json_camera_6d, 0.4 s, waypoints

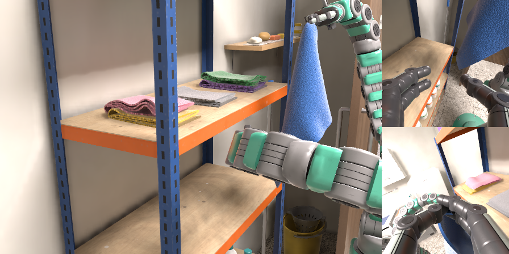R 376 -331 1268, -70 34 -63, -64 10 76, 0, tips 0 -1 143, 12 -5 143, -12 5 147. L 180 97 1179, 23 17 96, 97 0 -23, 44, tips 0 31 145, 12 -30 147, -12 -30 147. Camera 1671, -1 -96 -28
{"right": {"position": [0.376, -0.331, 1.268], "rotation": [-0.323, -0.935, -0.149, -0.641, 0.100, 0.761], "gripper": 0.000, "thumb": [0.000, -0.001, 0.143], "index": [0.012, -0.005, 0.143], "middle": [-0.012, 0.005, 0.147]}, "left": {"position": [0.180, 0.097, 1.179], "rotation": [0.036, -0.986, 0.164, 0.973, -0.003, -0.231], "gripper": 0.044, "thumb": [0.000, 0.031, 0.145], "index": [0.012, -0.030, 0.147], "middle": [-0.012, -0.030, 0.147]}}

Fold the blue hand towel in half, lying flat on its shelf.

{"right": {"position": [0.376, -0.344, 1.264], "rotation": [-0.305, -0.943, -0.130, -0.672, 0.117, 0.731], "gripper": 0.000, "thumb": [0.000, 0.025, 0.125], "index": [0.012, -0.023, 0.131], "middle": [-0.012, -0.021, 0.131]}, "left": {"position": [0.195, 0.073, 1.213], "rotation": [0.135, -0.990, 0.050, 0.897, 0.101, -0.431], "gripper": 0.044, "thumb": [0.000, 0.031, 0.146], "index": [0.012, -0.030, 0.147], "middle": [-0.012, -0.030, 0.147]}}
